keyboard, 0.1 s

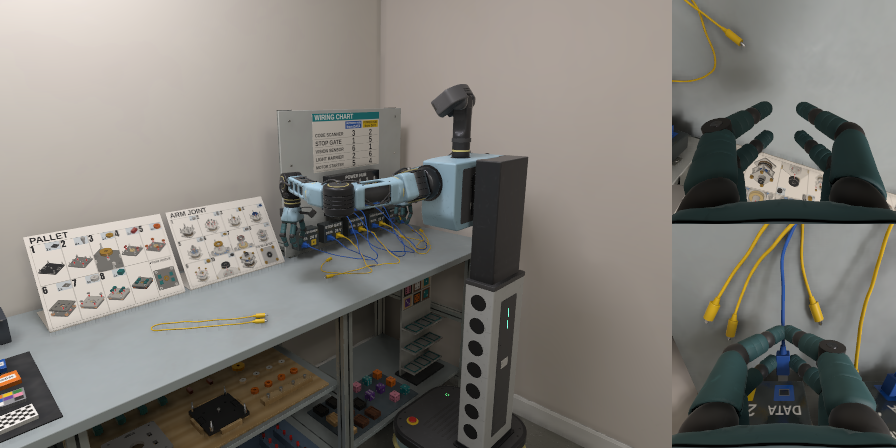R 328 553 2157, 4 100 -4, -72 0 -69, 0, tips 19 -4 131, 19 5 132, -19 11 130, -19 -14 130. L -162 465 1541, -1 100 0, -39 0 -92, 24, tips 18 20 131, 19 -20 131, -19 -20 131, -19 20 131. Base. Camera 626, -1 25 97, 100 2 0

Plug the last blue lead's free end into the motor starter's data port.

R> a3 w2
